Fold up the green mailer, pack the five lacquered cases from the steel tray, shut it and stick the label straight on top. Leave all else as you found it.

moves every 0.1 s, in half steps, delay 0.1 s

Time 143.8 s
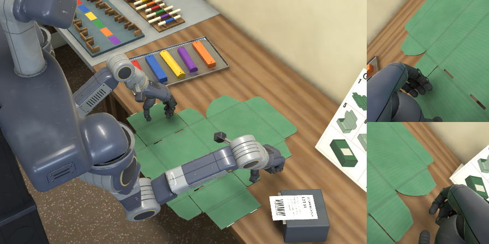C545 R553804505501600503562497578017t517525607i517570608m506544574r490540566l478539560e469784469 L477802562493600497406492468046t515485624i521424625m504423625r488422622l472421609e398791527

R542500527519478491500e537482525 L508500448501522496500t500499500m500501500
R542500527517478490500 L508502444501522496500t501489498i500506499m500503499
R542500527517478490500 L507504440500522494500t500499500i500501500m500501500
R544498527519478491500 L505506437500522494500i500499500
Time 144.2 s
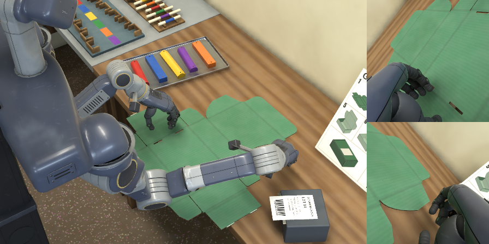C545 R563804511506598517547482586017t517525607i517570608m506544574r490540566l478539560e477781473 L479803551496600500401496484040t515481624i521427625m504425625r488424622l472423609e396791522

R545498525519478493500 L506510441500522494500t500504501
R543498525517480492500 L503514451499522496500
R539498523515480490500 L501516467501520496500
R534498520515482492500 L499518481501516496500
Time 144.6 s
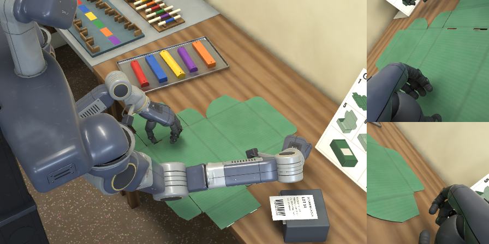C545 R572804517507595530533469589017t517525607i517570608m506544574r490540566l478539560e489775475 L481804540500600500400500499040t515481624i521426625m504426625r488425622l472423609e392789514

R525498515512486495500 L498520491499510498500
R518500511509490496500 L499520498
R510500507505494495500 L498516501501500498500
L498508499503500497500
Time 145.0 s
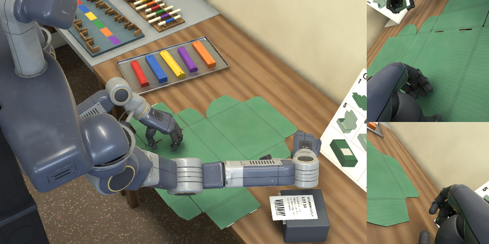C545 R580804522508591541519459589017t517525607i517570608m506544574r490540566l478539560e498770474 L481809536502600499400502509040t515481625i521426625m504426625r488425622l472423609e391788510

L496504499504500495500
L496504499504500493500
R498498499 L496506499507500491500
L496506499507500491500
